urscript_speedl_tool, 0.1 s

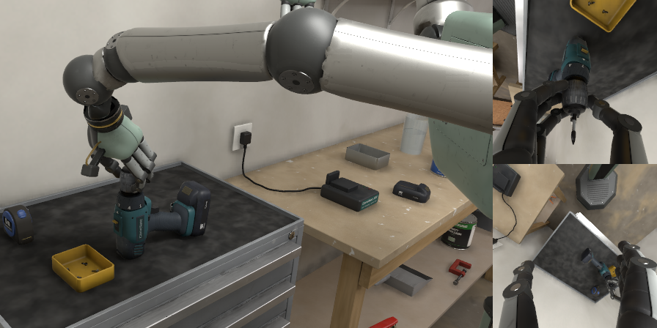R 104 146 1057, 0 100 0, 3 0 -100, 126, tips 0 -75 145, 23 74 147, 0 74 147, -23 74 147. L -184 381 874, 16 86 49, -94 -1 34, 34, tips 0 26 143, 23 -19 146, 0 -25 146, -23 -10 145. Camera 559, 3 36 93, 100 -9 0

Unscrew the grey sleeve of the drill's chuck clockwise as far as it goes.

speedl(in_tool([-0.004, -0.009, 0.003, 0.00, 0.00, 0.00]), a=5) # right
rq_move(0) # right
set_thumb([0.000, 0.000, 0.000]) # right
set_index([0.000, 0.000, 0.000]) # right
set_middle([0.000, 0.000, 0.000]) # right
set_ring([0.000, 0.000, 0.000]) # right
speedl(in_tool([-0.007, 0.006, -0.021, 0.00, 0.00, 0.00]), a=5) # left
rq_move(212) # left
set_thumb([0.000, 0.090, 0.020]) # left
set_index([0.000, -0.050, 0.011]) # left
set_middle([0.000, -0.033, 0.011]) # left
set_ring([0.000, -0.032, 0.001]) # left
